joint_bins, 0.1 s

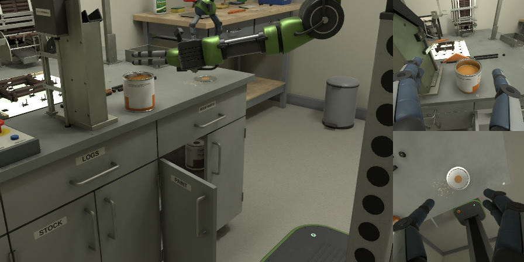R joints -1 38 51 37 -75 108, 708 -149 983, -1 -1 -100, -38 -92 1, 92, tips 0 -55 146, 12 54 147, -12 54 147. L joints 35 -9 89 77 -75 -8, 546 322 995, 98 -3 -19, -6 -98 -19, 126, tips 0 75 145, 12 -74 147, -12 -74 147. Torso joints 785. Camera -420 1313 1310, 58 -72 -38, -78 -63 0

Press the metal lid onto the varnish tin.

128 127 130 127 130 133 187 128 128 128 128 128 128 128 128 128 126 127 126 136 130 128 255 128 128 128 128 128 128 128 128 128 128
